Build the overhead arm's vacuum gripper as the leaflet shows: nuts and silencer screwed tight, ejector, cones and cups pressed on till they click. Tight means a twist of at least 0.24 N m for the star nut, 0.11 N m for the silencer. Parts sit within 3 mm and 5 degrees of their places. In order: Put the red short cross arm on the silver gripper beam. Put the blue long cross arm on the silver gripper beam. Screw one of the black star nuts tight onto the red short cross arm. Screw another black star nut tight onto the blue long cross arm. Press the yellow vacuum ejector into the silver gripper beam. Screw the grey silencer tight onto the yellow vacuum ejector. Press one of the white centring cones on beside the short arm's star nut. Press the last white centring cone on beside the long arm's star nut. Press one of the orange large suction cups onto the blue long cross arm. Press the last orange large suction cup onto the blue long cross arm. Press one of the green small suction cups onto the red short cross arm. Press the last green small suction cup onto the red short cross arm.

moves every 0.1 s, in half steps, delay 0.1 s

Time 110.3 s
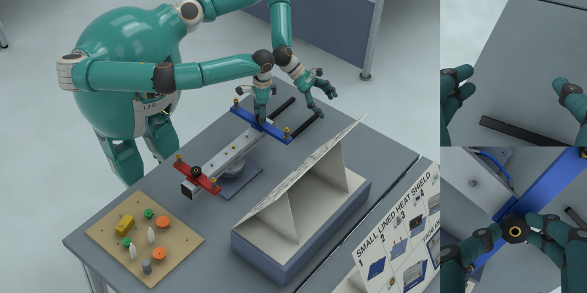C546 R519849616500600499514501599023t500480645i512520646m488520646e447791599 L577863644566567465454500411090t500554646i512447647m488447646e533801736

R500500502500604500500
R500500502500596500500
R502500502500560500500
hold
hold
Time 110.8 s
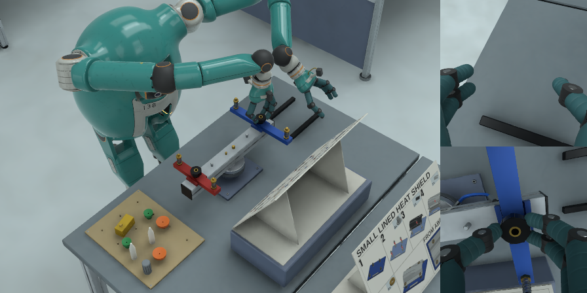C546 R519849616500600500579500562023t500480645i512520646m488520646e446790599 L577863644566567465454499411090t500554646i512447647m488447646e533800736

hold
R502500500500506500500t500520492i500485495m500484495
R502500500500510500500t500501500i500499500m500499500
R502500500500498500500t500499500i500501500m500501500
R500500500500476500500t500498500i500503500m500503500
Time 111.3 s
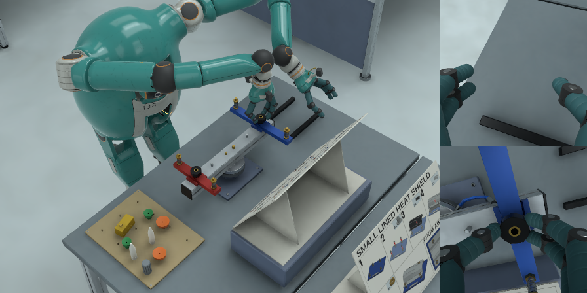C546 R519849616500600500580500560027t500477646i512521646m488521647e446790599 L577863644566567465454499411090t500554646i512447647m488447646e533800736

R500500500500440500500t500498500i500504500m500504500
R502500498500410500500t500495500i500506500m500507500
R502500500500398500500t500494500
R500500500500396500500m500504500
R500500500500396500500t500498500
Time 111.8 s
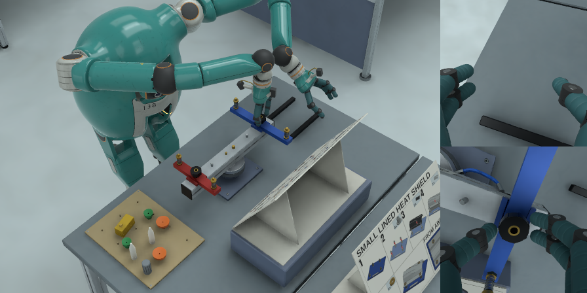C546 R519849616500600500513500599040t500471646i512527646m488528647e447792599 L577863644566567465454499411090t500554646i512447647m488447646e533800736

R502500500500396500500i500501500
R502502500500394500500
R500502500500394500500
R500500500500396500500
R502498500500396500500
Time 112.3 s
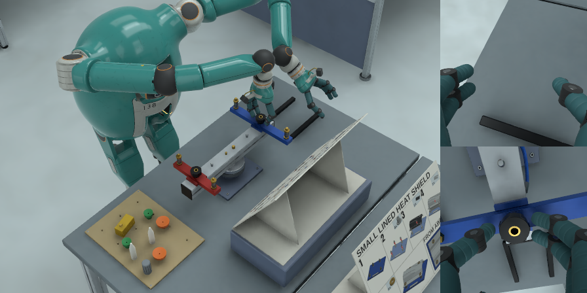C546 R519849616499600499424500565041t500470646i512528646m488528647e447793599 L577863644566567465454499411090t500554646i512447647m488447646e533800736

R502500502500394500500
R500500502500394500500
R500500502500396500500
R500500500502396500500
R500500500502394500500
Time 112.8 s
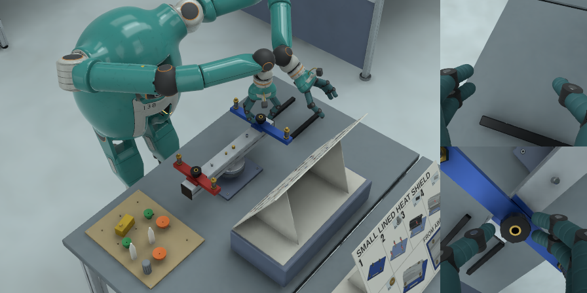C546 R519849617499600499404499471041t500470646i512528646m488528647e447794600 L577863644566567465454499411090t500554646i512447647m488447646e533800736

R500500500500396498500
R500500502500396498500
R498500500500394500500
R498500500500394500500
R500500500500396500500
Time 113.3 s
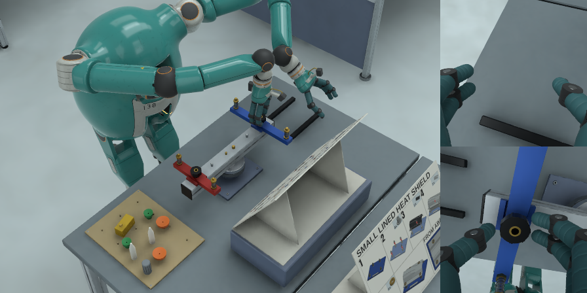C546 R519849617500600499473499404041t500470646i512528646m488528647e447795599 L577863644566567465454499411090t500554646i512447647m488447646e533800736

R500500500500396500500
R498500502500396500500
R498500500500394500500
R500500500502394500500
R500500498502396500500
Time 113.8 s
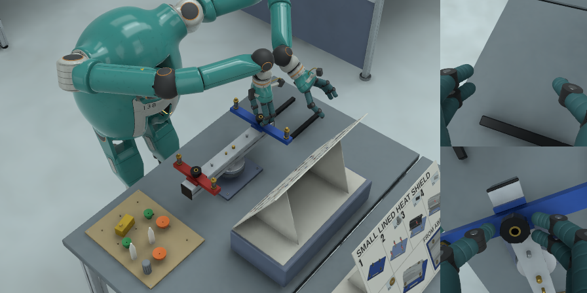C546 R519849617500600500567500426041t500470646i512528646m488528647e447796598 L577863644566567465454499411090t500554646i512447647m488447646e533800736

R498500498500398500500t500504500i500497500m500496500
R498500500500406500500t500512500i500489500m500488500
R500500500500420500500t500512500m500488500
R500500500500448500500t500512500i500489500m500488500
R500500500500474500500t500507497i500497499m500496498
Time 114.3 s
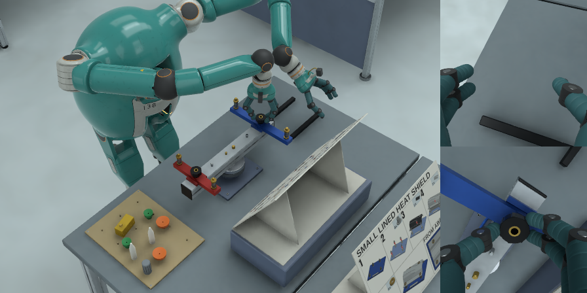C546 R519849617500600499600500494026t500477647i512521647m488521648e447796598 L577863644566567465454499411090t500554646i512447647m488447646e533800736

R500502500500500500500t500522490i500486494m500484493
R500502500500524500500t500534480i500475488m500474487
R502500500500558500500t500537478i500472487m500471486
R502498500500588500500t500538478i500471487m500469486
R502498500500600500500t500537478
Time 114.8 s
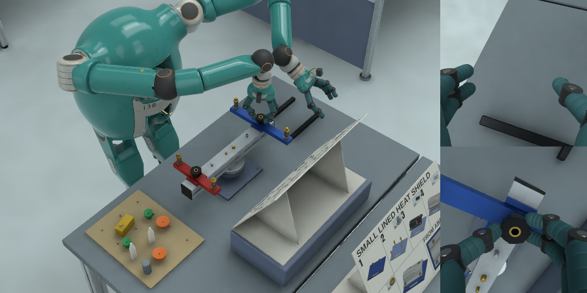C546 R519849617500600500591500458023t500480645i512520646m488520646e447796598 L577863644566567465454499411090t500554646i512447647m488447646e533800736

R502498500500604500500
R502498500500604500500
R502498500500604500500
R502498500500604500500
R502498500500602500500
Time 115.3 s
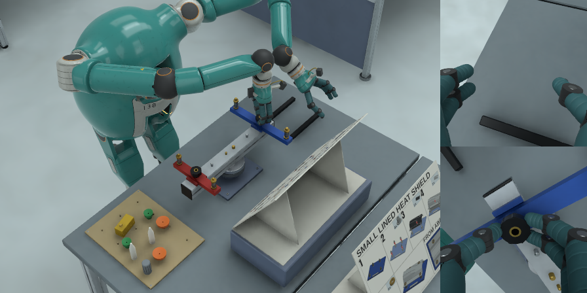C546 R519849617500600500515500401023t500480645i512520646m488521646e447795598 L577863644566567465454499411090t500554646i512447647m488447646e533800736

R502498500500602502500
R502498498500604502500
R500498498500604500500
R500498498498602500500
R500500500500602500500
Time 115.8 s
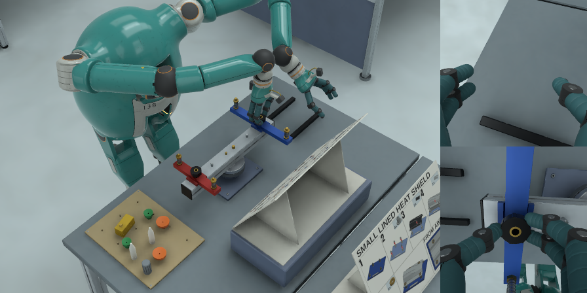C546 R519850617499600499427499432023t500480645i512520646m488521646e447794600 L577863644566567465454499411090t500554646i512447647m488447646e533800736

R500500500500604500500
R500498500500604500500
R500498500500602500500
R500500500500602500500
R498500500500604500500
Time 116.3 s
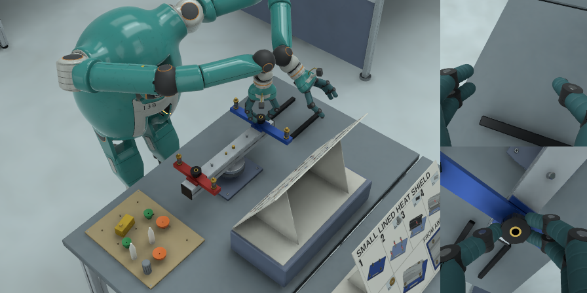C546 R519850616499600500403499523023t500480645i512520646m488521646e447793600 L577863644566567465454499411090t500554646i512447647m488447646e533800736

R498498500498604500500
R500500500498602500500
R500500502500602500500
R500498502500604500500
R500500502500604500500
